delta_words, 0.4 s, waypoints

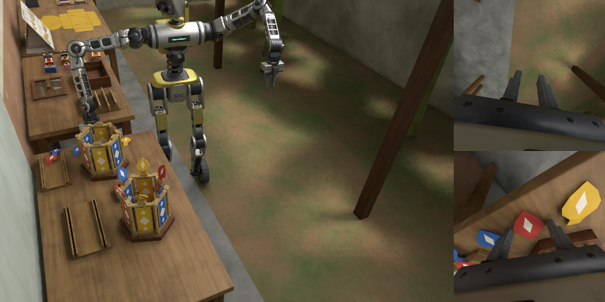R -651 1217 1493, 8 91 -40, 99 -1 17, 64. L 271 894 1663, 1 100 -1, 91 0 41, 30. Base. Camera 1233, 3 63 77, 100 -5 0

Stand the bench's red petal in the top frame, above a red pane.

R right 0 tipleft 1 close 4 L near 1 tipaway 0 B500500500
